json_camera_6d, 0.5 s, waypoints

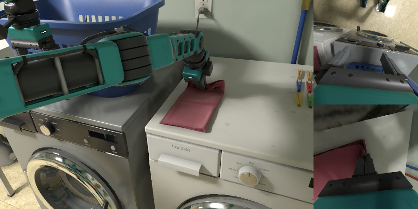R 146 -70 874, 28 46 84, 38 -86 34, 7. L -302 -88 699, 8 85 53, -91 -16 39, 94. Camera 1296, -8 -84 -53
{"right": {"position": [0.146, -0.070, 0.874], "rotation": [-0.881, -0.226, 0.415, 0.380, -0.860, 0.339], "gripper": 0.007}, "left": {"position": [-0.302, -0.088, 0.699], "rotation": [-0.416, 0.510, -0.753, -0.906, -0.161, 0.391], "gripper": 0.094}}

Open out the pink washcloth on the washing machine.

{"right": {"position": [0.147, -0.068, 0.877], "rotation": [-0.881, -0.226, 0.416, 0.379, -0.862, 0.335], "gripper": 0.024}, "left": {"position": [-0.303, -0.088, 0.699], "rotation": [-0.416, 0.510, -0.753, -0.906, -0.161, 0.391], "gripper": 0.094}}
